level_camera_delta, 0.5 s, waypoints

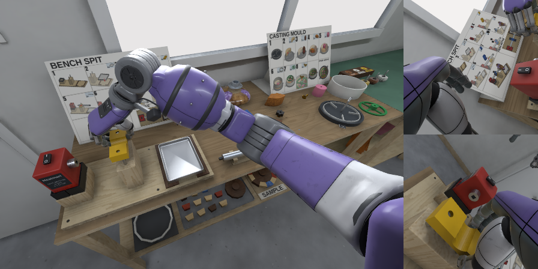R -227 335 314, -10 95 30, -91 3 -41, 35, tips 15 22 124, 20 73 125, 4 72 125, -12 71 122. L -465 241 195, -24 91 35, -35 26 -90, 89, tips 15 5 124, 21 -98 126, 4 -99 125, -13 -99 122. Base. Head -22 45. Camera 493, 0 71 70, 100 0 0

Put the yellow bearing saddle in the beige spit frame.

R501502499500500500485t502517496i501489498m500497499r500497499 L500500500i499500499r500500500
